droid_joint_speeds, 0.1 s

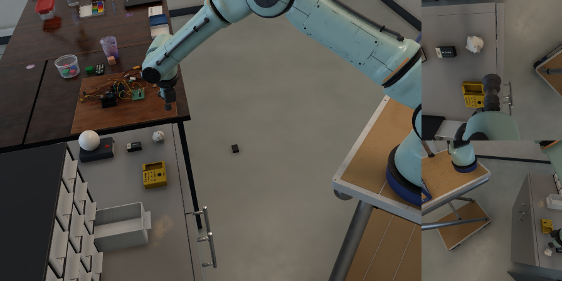R joints 90 59 17 74 -21 42 -123, 308 -776 136, 2 -13 -99, -83 55 -9, 40. Camera 981 -50 858, -57 -49 -66, -58 81 -9

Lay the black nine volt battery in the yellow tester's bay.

[-0.04, 0.06, 0.01, -0.13, -0.01, 0.07, 0.01, 0.00]
